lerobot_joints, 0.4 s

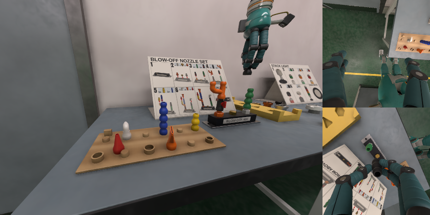R joints 97 93 -53 92 104 -107 -119, 480 -411 209, -3 3 -100, -83 56 4, 14, tips 0 -17 145, 12 15 146, -12 14 146. L joints 142 77 -83 92 -60 110 -40, 464 245 338, 0 0 -100, 0 -100 0, 126, tips 0 75 145, 12 -74 147, -12 -74 147. Torso joints 406. Base. Head -16 15. Camera 189 -25 162, 93 -26 -26, -27 -96 0
{"right_j1.pos": 97.4, "right_j2.pos": 92.5, "right_j3.pos": -52.7, "right_j4.pos": 92.0, "right_j5.pos": 104.3, "right_j6.pos": -106.8, "right_j7.pos": -118.7, "right_grip.pos": 11, "right_thumb_x.pos": 0.0, "right_thumb_y.pos": -17.0, "right_thumb_z.pos": 144.7, "right_index_x.pos": 11.5, "right_index_y.pos": 14.5, "right_index_z.pos": 146.5, "right_middle_x.pos": -11.5, "right_middle_y.pos": 14.2, "right_middle_z.pos": 146.3, "left_j1.pos": 142.3, "left_j2.pos": 77.2, "left_j3.pos": -83.0, "left_j4.pos": 92.1, "left_j5.pos": -60.1, "left_j6.pos": 109.7, "left_j7.pos": -39.8, "left_grip.pos": 100, "left_thumb_x.pos": 0.0, "left_thumb_y.pos": 75.2, "left_thumb_z.pos": 145.4, "left_index_x.pos": 11.5, "left_index_y.pos": -74.1, "left_index_z.pos": 146.5, "left_middle_x.pos": -11.5, "left_middle_y.pos": -74.1, "left_middle_z.pos": 146.5, "t1.pos": 405.6, "forward.pos": 0.0, "left.pos": 0.0, "turn_left.pos": 0.0, "pan.pos": -15.7, "tilt.pos": 14.9}

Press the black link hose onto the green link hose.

{"right_j1.pos": 93.4, "right_j2.pos": 94.8, "right_j3.pos": -55.6, "right_j4.pos": 89.0, "right_j5.pos": 103.3, "right_j6.pos": -101.9, "right_j7.pos": -125.6, "right_grip.pos": 0, "right_thumb_x.pos": 0.0, "right_thumb_y.pos": 0.1, "right_thumb_z.pos": 137.5, "right_index_x.pos": 11.5, "right_index_y.pos": 1.0, "right_index_z.pos": 140.6, "right_middle_x.pos": -11.5, "right_middle_y.pos": 1.3, "right_middle_z.pos": 140.9, "left_j1.pos": 142.2, "left_j2.pos": 77.2, "left_j3.pos": -83.0, "left_j4.pos": 92.2, "left_j5.pos": -60.1, "left_j6.pos": 109.6, "left_j7.pos": -39.8, "left_grip.pos": 100, "left_thumb_x.pos": 0.0, "left_thumb_y.pos": 75.2, "left_thumb_z.pos": 145.4, "left_index_x.pos": 11.5, "left_index_y.pos": -74.1, "left_index_z.pos": 146.5, "left_middle_x.pos": -11.5, "left_middle_y.pos": -74.1, "left_middle_z.pos": 146.5, "t1.pos": 406.0, "forward.pos": 0.0, "left.pos": 0.1, "turn_left.pos": 0.0, "pan.pos": -15.7, "tilt.pos": 14.9}
